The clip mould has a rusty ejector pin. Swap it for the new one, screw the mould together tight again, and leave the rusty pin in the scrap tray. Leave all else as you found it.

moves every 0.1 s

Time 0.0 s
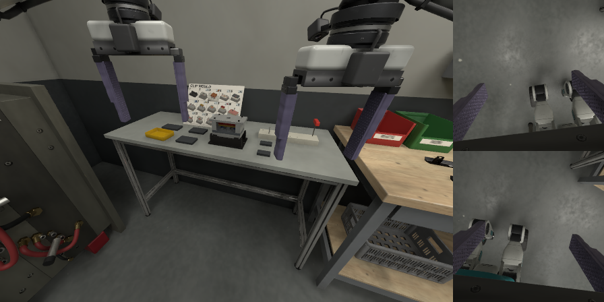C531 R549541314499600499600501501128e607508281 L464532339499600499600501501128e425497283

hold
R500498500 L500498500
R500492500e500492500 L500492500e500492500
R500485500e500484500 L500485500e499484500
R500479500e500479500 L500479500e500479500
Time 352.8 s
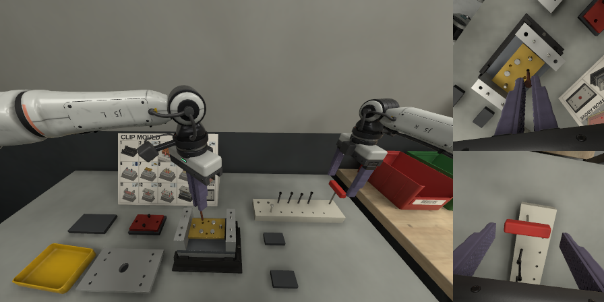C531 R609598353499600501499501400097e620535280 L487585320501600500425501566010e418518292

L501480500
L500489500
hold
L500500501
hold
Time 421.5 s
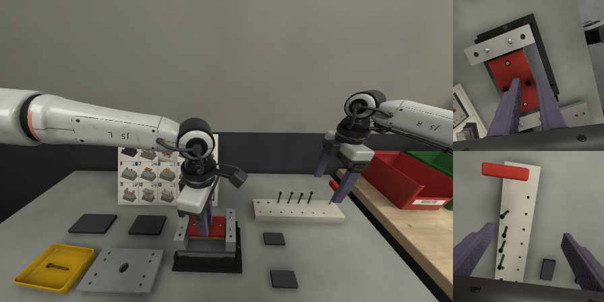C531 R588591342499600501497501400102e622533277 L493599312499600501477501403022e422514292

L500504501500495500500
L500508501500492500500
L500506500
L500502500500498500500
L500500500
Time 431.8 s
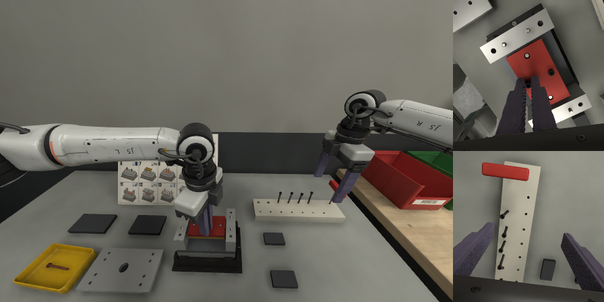C531 R588591342499600501497501400102e622533277 L491601313500600499547501588009e419529296

L500501500500554500500
L500501500499553500500
L500501500499553500500e499501500
L500501500500553500500
L500501500500553500500
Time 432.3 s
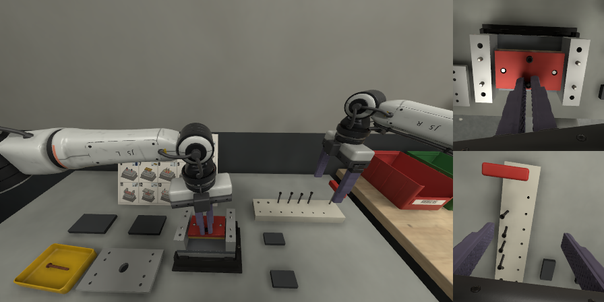C531 R588591342499600501497501400102e622533277 L492602314499600499599501516009e419532296

L500501500500553500500
L499501500500553500500
L499501500500553500500
L499501500500553500500
L500500500500549500514
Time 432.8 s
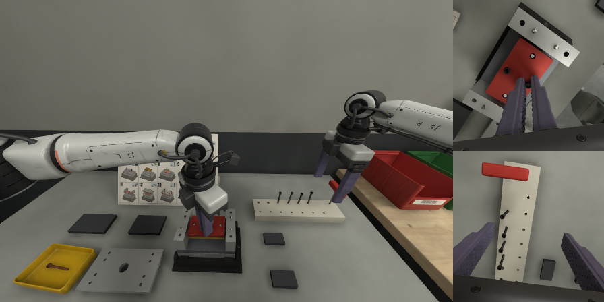C531 R588591342499600501497501400102e622533277 L493602313499600500558500419009e418535296

L500500500500531500508
hold
hold
hold
hold
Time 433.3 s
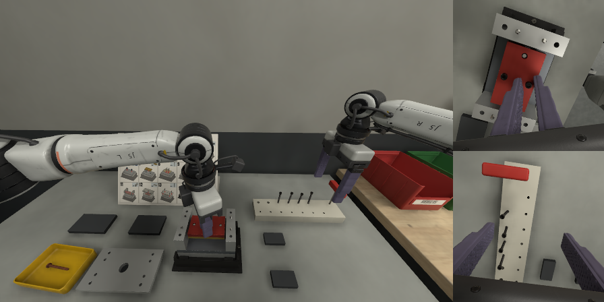C531 R588591342499600501497501400102e622533277 L493602313499600500543500410017e418536296

L500500500
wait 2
L500500500500478500500e499495499
L500500500500455500500
L500500501500447500500
L500500500500447500500
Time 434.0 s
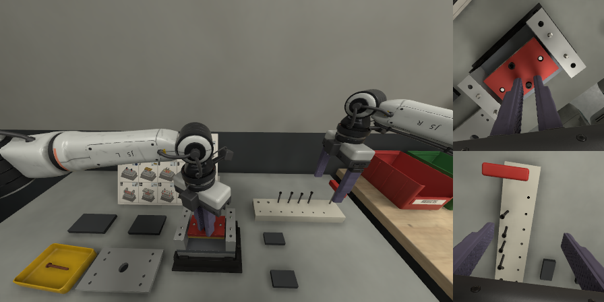C531 R588591342499600501497501400102e622532277 L492601314499600500588501453017e418534296

L500500500500447500500
L501500500500447500500e502494500
L500501500499446500500
L500500500500446500500
L500500500500447500500
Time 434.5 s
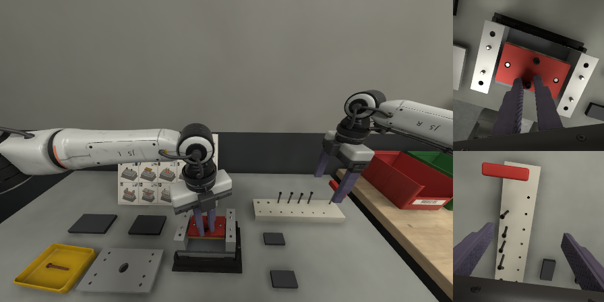C531 R588591342499600501497501400102e622533277 L491602314499600499591501542017e419532296

L500500500500447500500e500494499
L500500500500447500500
L500500500500447500500
L500500500500447500500
L500500500500447500500e499491498
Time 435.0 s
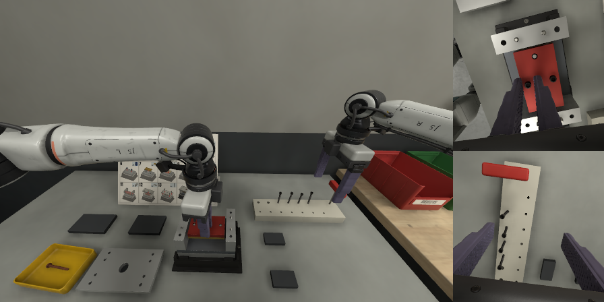C531 R588591342499600501497501400102e622533277 L491602313500600499502501600017e419529296

L500500500500447500500
L500500500500447500500
L500500500500446500500
L500500500501446500500
L500500500501447500500
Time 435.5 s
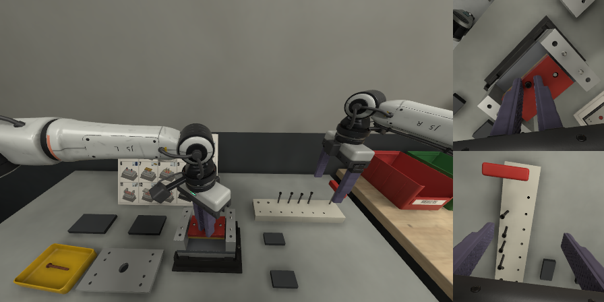C531 R588591342499600501497501400102e622533277 L491602312501600500415501553017e419526295

L500500500500447500500
L500500500500447500500e502490498
L500500500500447500500
L500499500500447500500
L500500500500447500500
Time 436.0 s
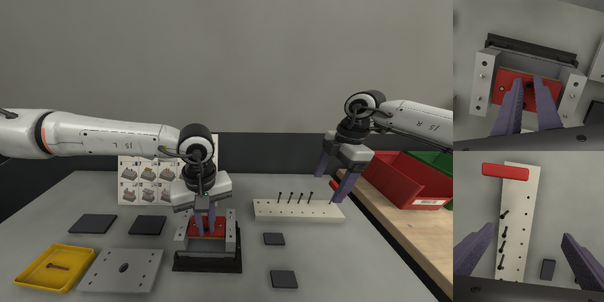C531 R588591342499600501497501400102e622533277 L492602312500600501410501456017e420521294

L500500500500447500500
L500500500500447500500e503489497
L500500500500447500500
L500500499500450500500
L500500499500469500500
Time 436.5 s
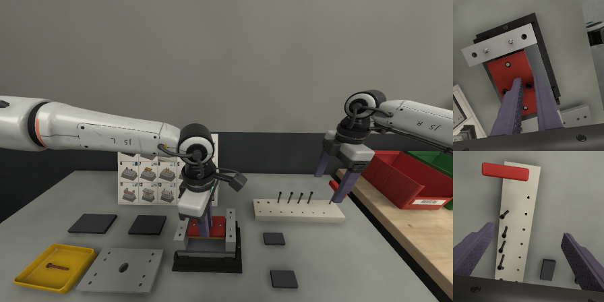C531 R588591342499600501497501400102e622533277 L493602313499600501484501401017e421516293

hold
L500500501500499500500
L500500501500500500483
hold
hold
hold
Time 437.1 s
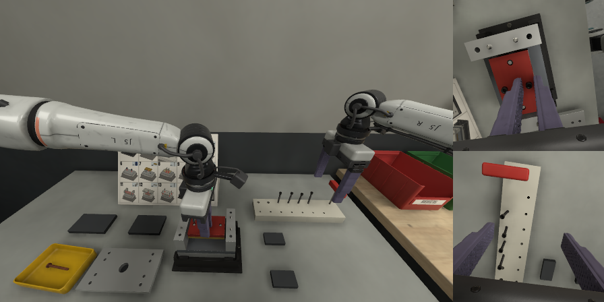C531 R588591342499600501497501400102e622533277 L493602313499600501488501401017e422516293

hold
hold
L500500500500504500500
L500500500500522500500
L499500500500543500500
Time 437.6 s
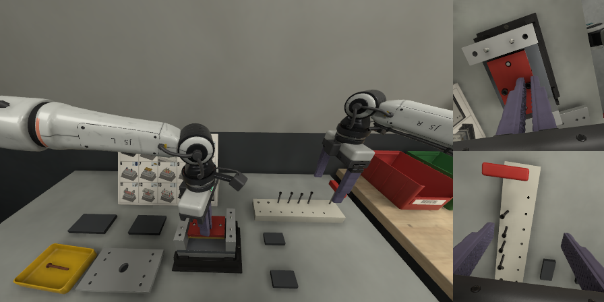C531 R588591342499600501497501400102e622533277 L493602313499600501473501404008e421517293

L499500500500552500500
L500500500500553500500
L500500500500553500500
L500500500500553500500e499507502
L500500500500553500500
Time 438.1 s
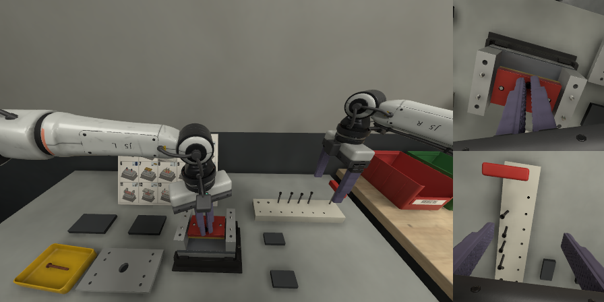C531 R588591342499600501497501400102e622533277 L492602312501600501404501472008e420522294

L500500500500553500500
L500500500500554500500
L501500500500554500500e499505501
L501500500500553500500
L500500500500553500500
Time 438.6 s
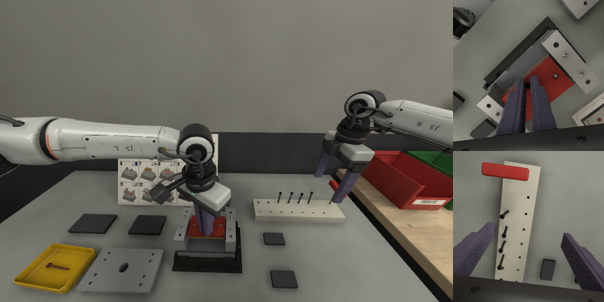C531 R588591342499600501497501400102e623533277 L491602312501600500419501559008e419526295

L500500500500553500500
L500500500500553500500
L500500500500554500500e500504501
L500500500500554500500
L500500500500553500500
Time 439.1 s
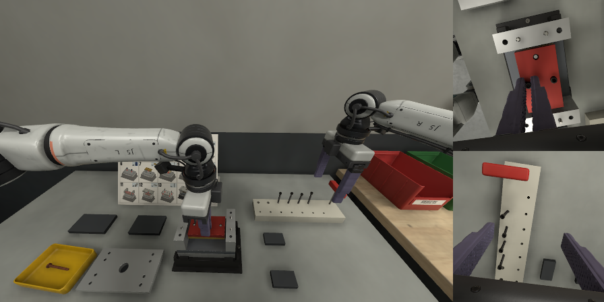C531 R588591342499600501497501400102e622533277 L491602313501600499519501598008e419529296

L500500500500553500500
L501500500500553500500
L501500500500554500500
L500500500500554500500e500501500
L500500500500553500500
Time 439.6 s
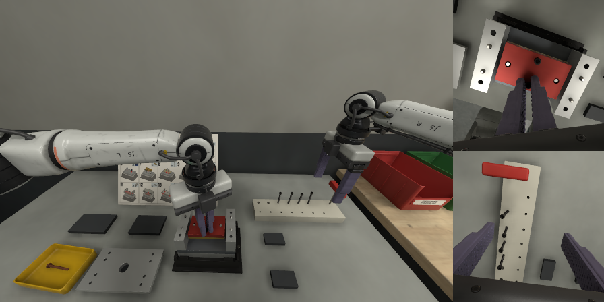C531 R588591342499600501497501400102e623533277 L491602314500600499594501535008e419532296

L500500500500553500500
L500500500500554500500
L500500500500554500500
L500500500500553500500
L500500500500553500500
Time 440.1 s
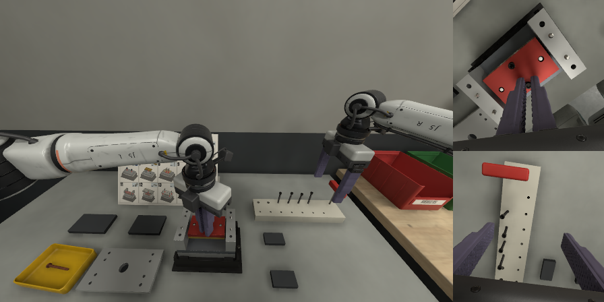C531 R588591342499600501497501400102e622533277 L492602314499600500579500438008e418535296

L500500500500550500515e500500500
L500500500500531500508
hold
hold
hold
hold
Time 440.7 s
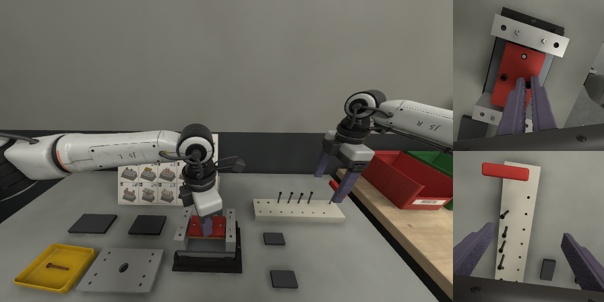C531 R588591342499600501497501400102e622533277 L493602313499600500542500409008e419535296

hold
hold
hold
hold
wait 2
L499500500500478500500
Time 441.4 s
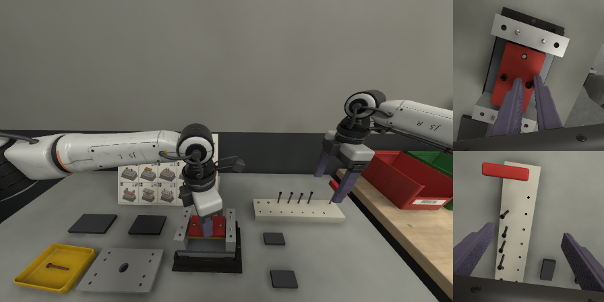C531 R588591342499600501497501400102e622533277 L493602313499600500546500411016e419535296

L499500500500455500500
L500500500500447500500
L500500500500447500500
L500500500500447500500
L500500500500447500500e500493499
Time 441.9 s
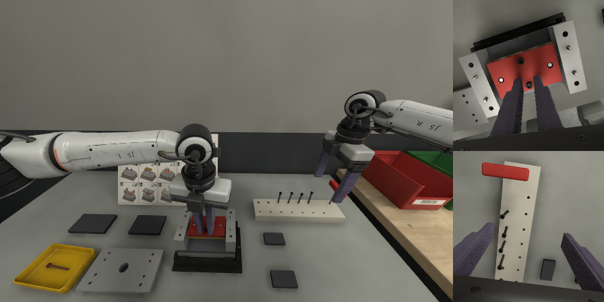C531 R588591342499600501497501400102e622533277 L492602314499600499598501481016e418534296

L500500500500447500500
L501499500500447500500
L500500500500447500500
L500500500500447500500
L500500500500446500500
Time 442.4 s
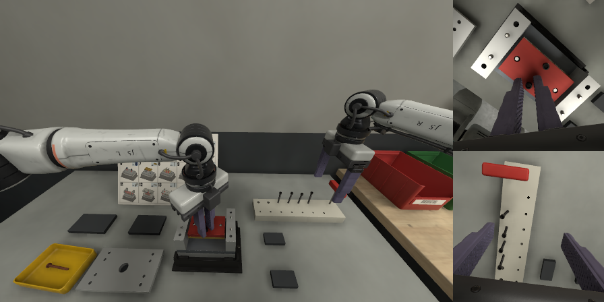C531 R588591342499600501497501400102e622533277 L491602313500600499560501580016e419531296

L501500500500446500500e500493499
L500500500500447499500
L500500500500447500500
L500500500500447500500
L500499500500447500500e500491498
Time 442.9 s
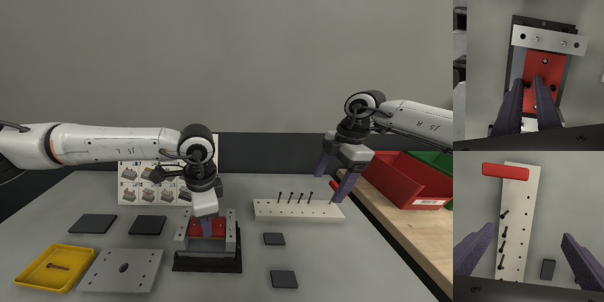C531 R588591342499600501497501400102e622533277 L491602312501600499463501593016e419528296

L500500499500447500500
L500500499500447500500
L500500500500447500500
L500500500500447500500
L500500500500447500500
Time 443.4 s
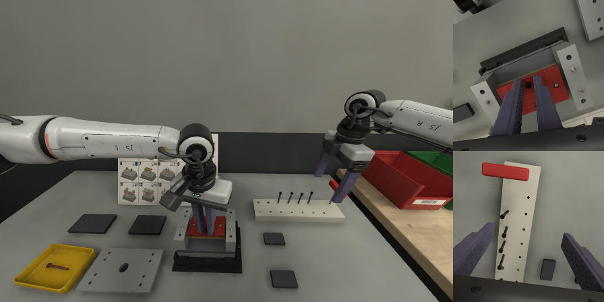C531 R588591342499600501497501400102e622533277 L492602312501600500404501527016e419525295

L500499500500447500500e502490498
L500499500500446500500
L500500500500446500500
L500500500500447500500
L500500500500447500500
